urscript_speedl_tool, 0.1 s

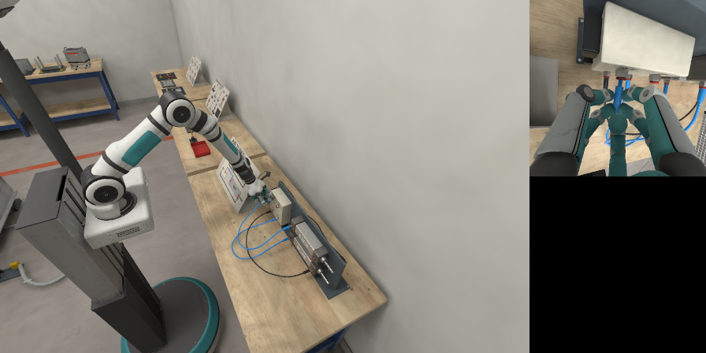R 0 921 866, 43 90 -11, -31 3 -95, 18, tips 0 -22 147, 21 -7 146, 5 6 141, 12 -17 93, -10 -4 142. Base. Camera 1090, 0 65 76, 100 -1 0

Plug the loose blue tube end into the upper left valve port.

speedl(in_tool([0.018, -0.011, 0.003, 0.00, 0.00, 0.00]), a=5)
rq_move(227)
set_thumb([0.000, 0.000, 0.000])
set_index([0.000, 0.000, 0.000])
set_middle([0.000, 0.000, 0.000])
set_ring([0.000, 0.000, 0.000])
set_little([0.000, 0.000, 0.000])
set_base([0.000, 0.000, 0.00])
